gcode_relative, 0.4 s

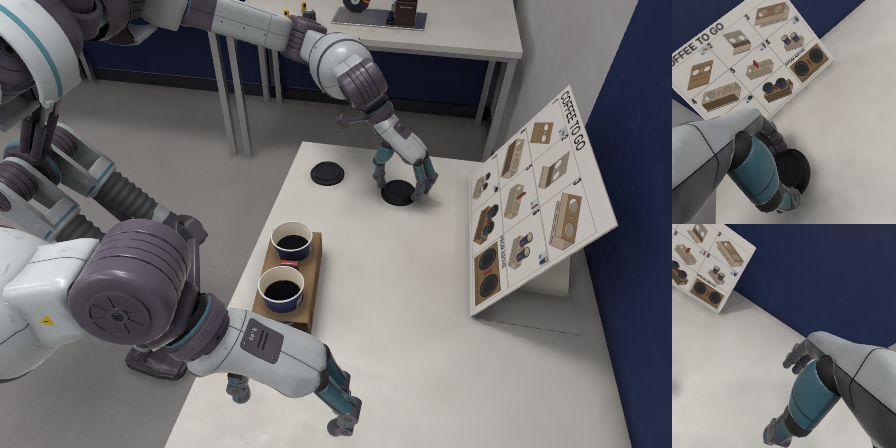R 688 -583 984, 0 0 -100, 100 0 0, 98, tips 21 -1 153, 30 117 154, 5 117 155. L 771 40 826, 0 0 -100, -97 26 0, 66, tips 22 -13 153, 30 -99 155, 6 -100 155. Camera 792 -825 1521, -14 71 -69, 98 20 0

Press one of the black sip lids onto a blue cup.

T1 G91 G1 X0.0 Y0.0 Z0.0 A0.0 B0.0 C0.0 S98.4
T2 G91 G1 X-2.1 Y-3.5 Z20.1 A0.0 B0.0 C-0.2 S49.8
T2 M100 (thumb) -0.1 -8.7 -0.5
T2 M100 (index) 0.0 2.6 -0.4
T2 M100 (middle) 0.0 3.0 -0.5
